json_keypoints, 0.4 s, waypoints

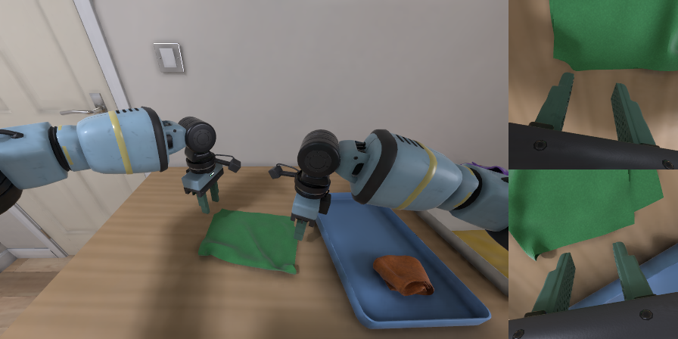R 532 -116 830, 1 1 -100, 92 -39 0, 40. L 613 127 834, 0 -2 -100, -94 35 0, 40. Base. Head 0 32. Camera 249 0 1177, 85 0 -53, 0 -100 0
{"right": {"points": [530.4, -117.4, 950.1, 504.0, -104.2, 830.0, 559.3, -127.6, 830.3]}, "left": {"points": [613.9, 129.3, 953.6, 585.4, 137.2, 833.5, 641.4, 116.1, 833.8]}, "base": [0.0, 0.0, 0.000], "head": [0.000, 0.559]}

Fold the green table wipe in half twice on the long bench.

{"right": {"points": [555.7, -109.4, 931.5, 527.0, -100.9, 811.5, 584.5, -118.2, 811.6]}, "left": {"points": [622.4, 105.4, 933.0, 593.2, 113.9, 813.2, 650.4, 96.3, 812.9]}, "base": [0.0, 0.1, 0.000]}
